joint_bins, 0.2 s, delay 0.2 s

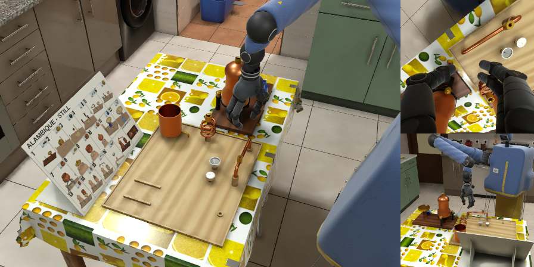R joints 116 29 -111 125 -71 14 107, 603 -72 160, 0 0 -100, 21 98 0, 50, tips 0 -37 177, 15 35 178, -15 35 178. Torso joints 581. Base. Camera -27 792 1046, 52 -53 -67, -71 -71 0

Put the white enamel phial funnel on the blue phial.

124 112 133 117 128 131 157 84 128 128 128 128 128 128 128 128 128 126 128 128 128
